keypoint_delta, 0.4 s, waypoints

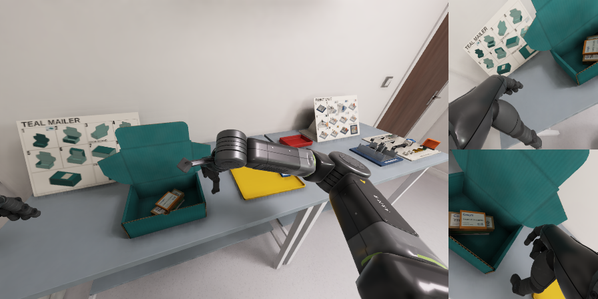R -41 373 366, -1 100 0, -43 -1 90, 42, tips 15 7 118, 15 86 119, 6 44 74, -10 41 65, -22 40 58. L -399 309 146, 0 100 0, 34 0 -94, 96, tips 15 12 123, 21 -106 124, 4 -106 125, -13 -107 122, -28 -104 102. Base. Head -20 29. Camera 504, 1 54 84, 100 -3 0

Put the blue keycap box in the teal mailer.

R603506534474499499533500502t500501500i500500500m500500500r500500501l500499501 L501500500499500499499500499 B500500500
